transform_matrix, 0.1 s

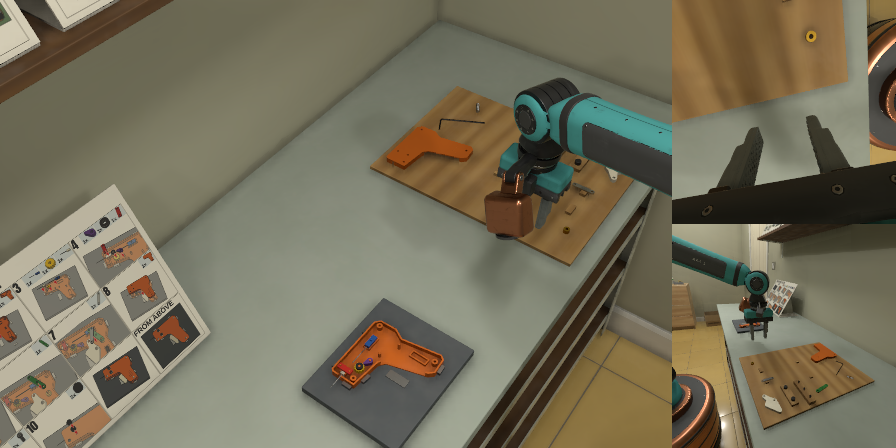R 572 -24 91, 0 1 -100, -94 -33 0, 47. Camera -65 717 1060, 60 -34 -73, -53 -85 -4
matrix: 0.335 -0.942 0.000 0.572 -0.942 -0.335 0.013 -0.024 -0.013 -0.005 -1.000 0.091; gripper: 0.047

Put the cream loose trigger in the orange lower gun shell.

matrix: 0.431 -0.902 0.001 0.587 -0.902 -0.431 0.005 -0.105 -0.004 -0.003 -1.000 0.091
